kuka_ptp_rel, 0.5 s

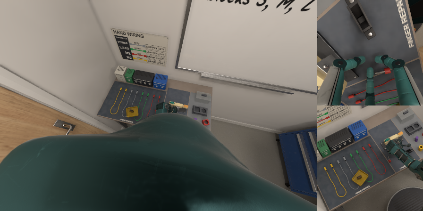R joints -12 -2 92 -39 -78 -103, 395 0 36, 2 0 -100, -51 86 -1, 28, tips 0 -22 152, 19 11 153, -19 11 153. Torso joints 811. Camera 88 15 883, 41 10 -91, 25 -97 0

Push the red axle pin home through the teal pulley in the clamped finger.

PTP_REL {A1 -4.61, A2 -0.20, A3 0.32, A4 -1.12, A5 -5.72, A6 6.88}
